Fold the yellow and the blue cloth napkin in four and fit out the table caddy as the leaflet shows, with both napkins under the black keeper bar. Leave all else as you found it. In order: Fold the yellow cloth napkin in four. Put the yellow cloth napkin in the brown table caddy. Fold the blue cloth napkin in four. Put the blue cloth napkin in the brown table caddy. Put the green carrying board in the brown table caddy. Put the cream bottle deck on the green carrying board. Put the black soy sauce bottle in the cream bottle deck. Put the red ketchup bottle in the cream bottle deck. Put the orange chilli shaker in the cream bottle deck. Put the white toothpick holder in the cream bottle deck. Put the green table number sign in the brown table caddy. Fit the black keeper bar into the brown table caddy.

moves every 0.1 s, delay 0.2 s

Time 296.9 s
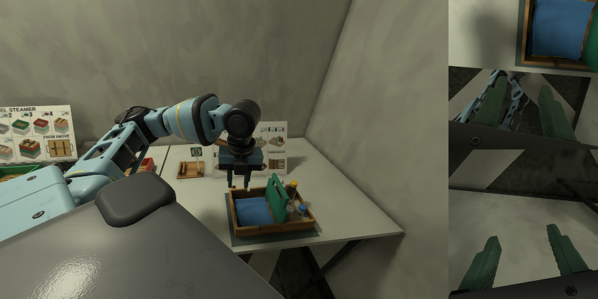C535 R633590205508600503457501590054e603531130 L508589332500600500600500501036e434550351 E540535

L483501524500484500500
L483501523500485500500
L484501523500485500500
L484501523500484500500
L484502523500484500500
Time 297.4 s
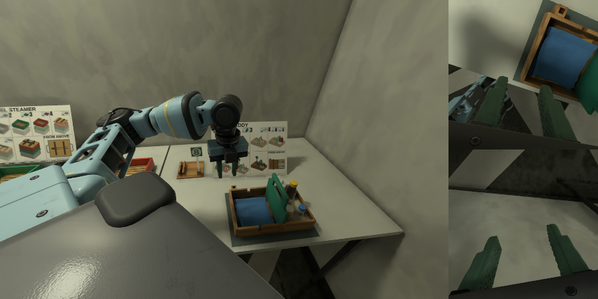C535 R633590205508600503457501590054e603531130 L499590344500600500595500530036e423551348 E540535

L484501524501485500500
L485501524501485500500
L485501524500484500500
L484502524500484500500
L484501524500485500500
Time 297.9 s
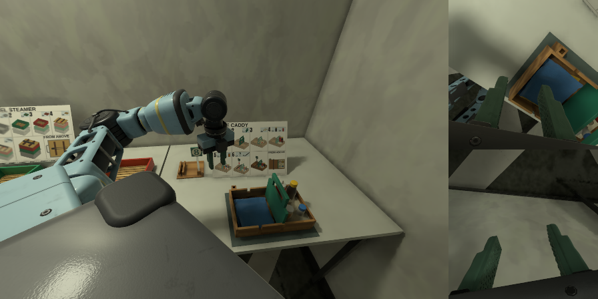C535 R633590205508600503457501590054e603531130 L491590357500600500582500557036e415551345 E540535

L484500523500485500500
L484500523500484500500e492496496
L483502523500484500500
L483502524501485500500
L484502524501485501503
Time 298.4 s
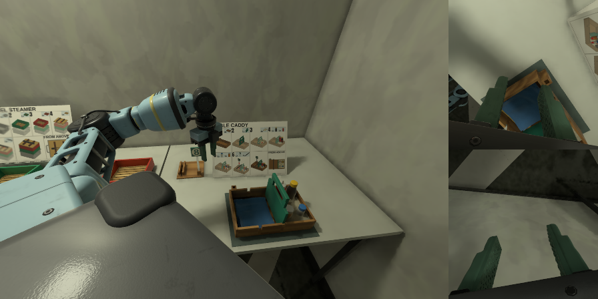C535 R633590205508600503457501590054e603531130 L482591370501600500562500579036e410550343 E540535

L485501524500484500500
L486503524500484500495
L486505525500485500500
L488507525500485500500
L489508526501485500500
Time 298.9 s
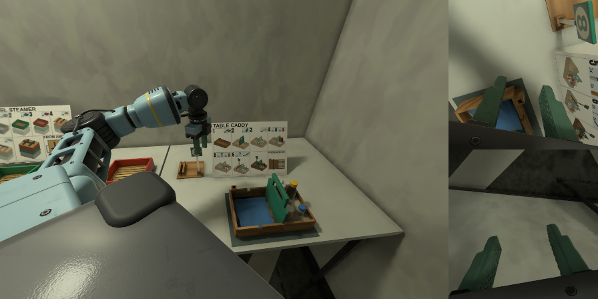C535 R633590205508600503457501590054e603531130 L473592383500600500536500593034e409551342 E540535

L490509526501484500500
L489509527500484500500
L489509527500485500500
L490509524501487501503
L491508520501488501500
